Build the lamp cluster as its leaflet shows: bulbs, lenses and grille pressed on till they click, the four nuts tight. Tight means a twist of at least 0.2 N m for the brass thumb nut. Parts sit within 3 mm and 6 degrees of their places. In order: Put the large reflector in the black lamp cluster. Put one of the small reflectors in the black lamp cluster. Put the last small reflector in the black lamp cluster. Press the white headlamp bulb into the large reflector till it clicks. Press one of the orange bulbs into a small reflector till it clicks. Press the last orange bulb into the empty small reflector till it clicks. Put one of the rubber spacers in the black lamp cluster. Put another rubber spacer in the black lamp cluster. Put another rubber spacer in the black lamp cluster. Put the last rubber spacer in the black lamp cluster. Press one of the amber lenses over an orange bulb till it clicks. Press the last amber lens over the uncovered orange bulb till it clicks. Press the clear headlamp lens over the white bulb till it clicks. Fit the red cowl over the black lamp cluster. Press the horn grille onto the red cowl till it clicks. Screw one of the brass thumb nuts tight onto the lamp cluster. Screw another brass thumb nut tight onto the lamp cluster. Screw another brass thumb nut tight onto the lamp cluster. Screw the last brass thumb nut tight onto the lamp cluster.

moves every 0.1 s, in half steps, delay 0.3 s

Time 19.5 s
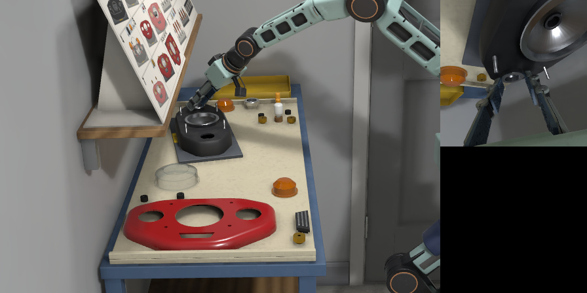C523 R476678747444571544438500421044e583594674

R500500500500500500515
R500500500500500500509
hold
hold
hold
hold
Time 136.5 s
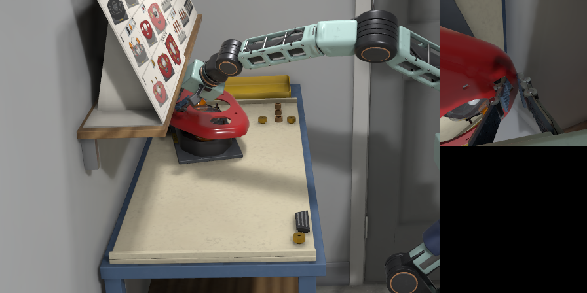C523 R461667709443560557420443480017e580607635

hold
hold
R494502506504504499500
R485506512508508499500
R483508512506510500500
R485508512500510500500
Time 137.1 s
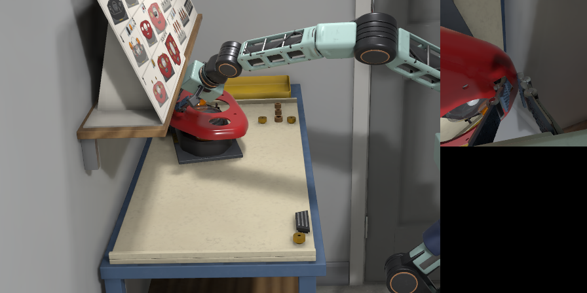C523 R461667709443559557421443479017e580609635

R486506515493506498500
R485510518490502497500
R486510520489500498500
R486512515489500499500
R491506510
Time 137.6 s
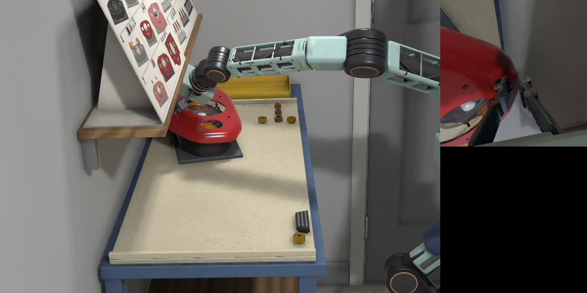C523 R457669712448559562419443486017e574617637

R496500501499500498500
hold
hold
R503500501
hold
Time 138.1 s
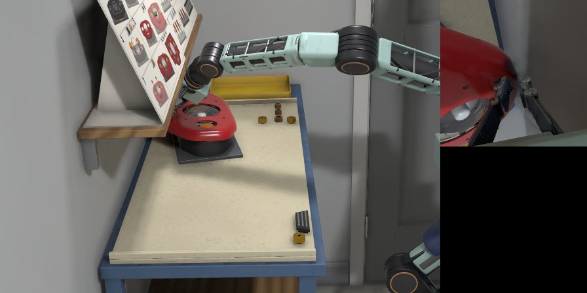C523 R454671716448563558418443490017e571617644

hold
R500500500499500498500
R500504500
R500510500
R500516500
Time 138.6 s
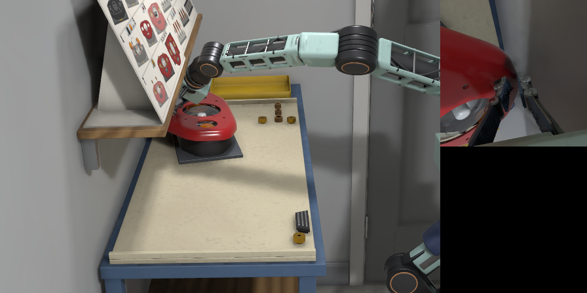C523 R454671716449563558418443490017e571617644

R500518500
R500516500501500496500
R499514498502500493500
R500514500501500491500
R500514500501500491500
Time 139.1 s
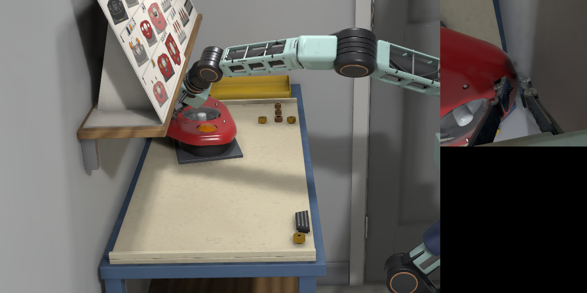C523 R454675716449564558418444490017e571619644

R500508500
hold
R500500500
R500500500499500498500
hold
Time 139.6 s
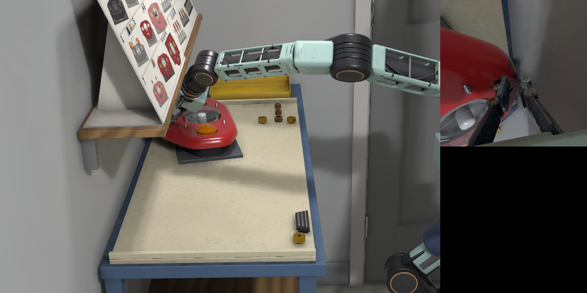C523 R454678716453566558415449489017e569622646

hold
hold
R498498501
R496498499500500500514
R497498499500500500506
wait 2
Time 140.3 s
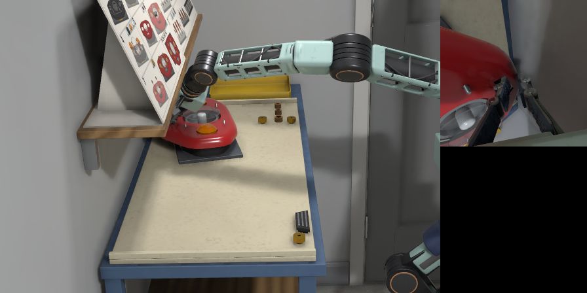C523 R454678716453567558415449490017e568622646

hold
R501500496500500500500
R503498490501500497500
R503496484
R504494482
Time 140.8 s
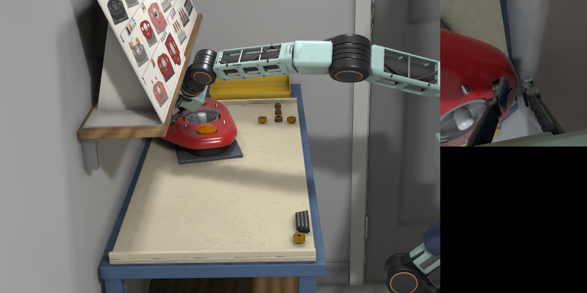C523 R453677716454567558414450490023e568622647

R504492482
hold
hold
hold
hold
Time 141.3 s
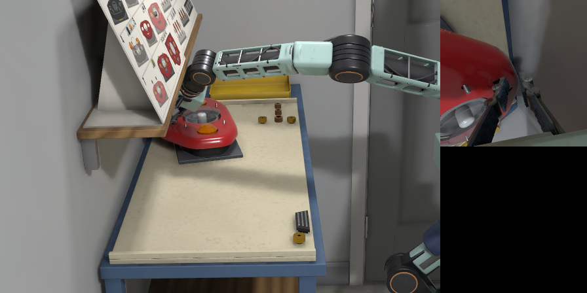C523 R453677714455567559414451489023e568623646

R502496495
R506492492
R508488491499500503500
R508488493
R505492496499500503500
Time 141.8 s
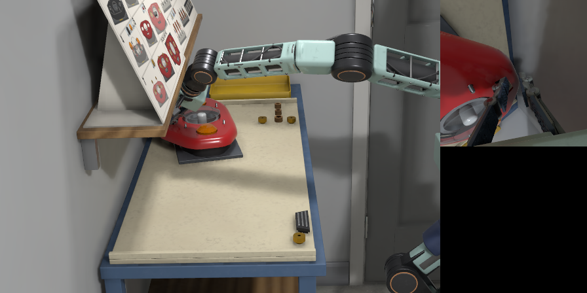C523 R454676712454567559414451489023e569622644

R502498499
hold
hold
R508492493503504501500
R516484486506506504500
R521482482508502506500
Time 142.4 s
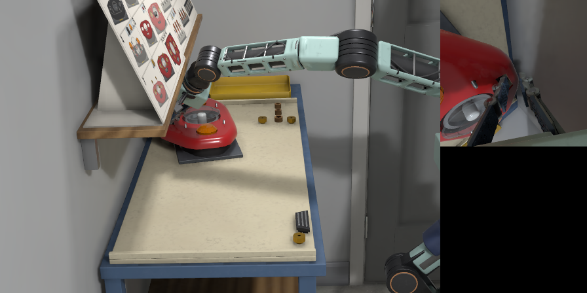C523 R456674711453567558415449490023e571619642

R528484482508496504500
R547478476504490494500
R569470466502486487507
R582472457502484487500
R589480446504480486520
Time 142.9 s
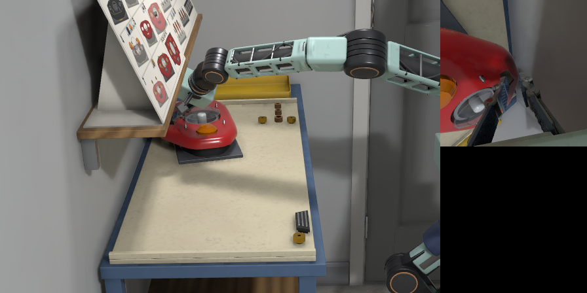C523 R460671708451562561416447488023e576616634

R585490435506480487500
R580496424507480489520
R565500412506480487500
R552502404508478487521
R542502401508480487500
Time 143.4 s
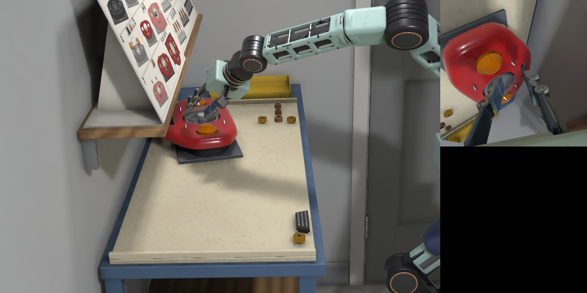C523 R481665695448566555415456472043e596597625

R541502397507480489519
R546502400507478489500
R545504408508480491500
R528504446502490495500e532486502
R509502482e506480523
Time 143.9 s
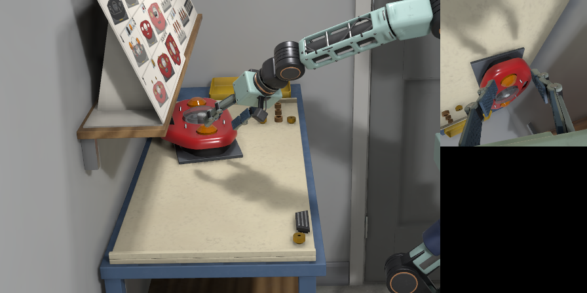C523 R496666669444568548419467452075e616590616

R499500503499500498500e494478532
R501500497500500500507e494478532
R521504468504494499500e517484513
R545508434507484496500e546490493
R560508410509480495500
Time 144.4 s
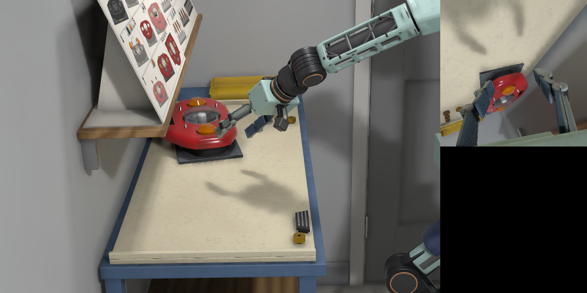C523 R502667656443569545422472443082e623586617

R562510409511480494500
R558512410511482494500
R558510410511482494500
R557508406511482494500
R557506406511482494500
